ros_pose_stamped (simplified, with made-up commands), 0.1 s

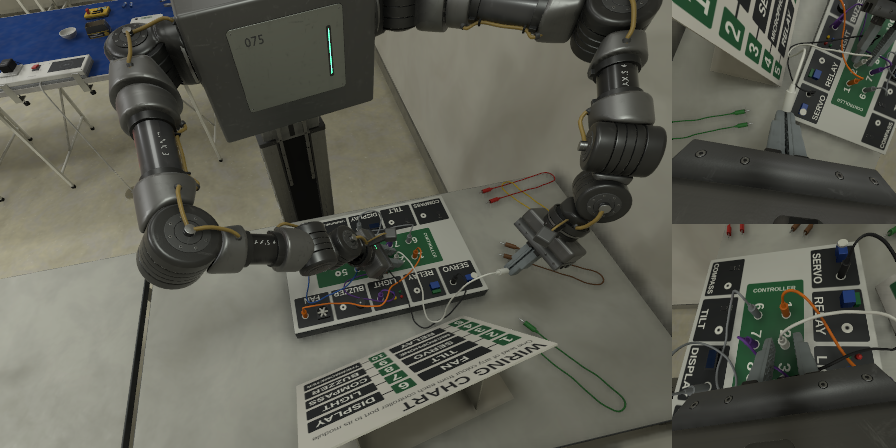R 414 110 67, -3 68 -73, 100 5 0, 27. L 581 286 178, 1 -42 -91, -100 -1 0, 2. Base. Camera 774 -129 831, -55 15 -82, 36 93 -6
right_pose: {position: {x: 0.4137, y: 0.1103, z: 0.0674}, orientation: {x: -0.641, y: -0.674, z: -0.254, w: 0.267}}
right_gripper: {position: 0.0267}
left_pose: {position: {x: 0.5811, y: 0.2859, z: 0.1785}, orientation: {x: 0.693, y: -0.688, z: 0.154, w: 0.150}}
left_gripper: {position: 0.0019}
base: {forward: 0.0000, left: 0.0000, turn_left: 0.000}

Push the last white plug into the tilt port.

right_pose: {position: {x: 0.4148, y: 0.0920, z: 0.0917}, orientation: {x: -0.649, y: -0.681, z: -0.233, w: 0.247}}
left_pose: {position: {x: 0.5810, y: 0.2855, z: 0.1786}, orientation: {x: 0.693, y: -0.688, z: 0.154, w: 0.149}}
left_gripper: {position: 0.0000}
base: {forward: 0.0001, left: 0.0000, turn_left: 0.000}
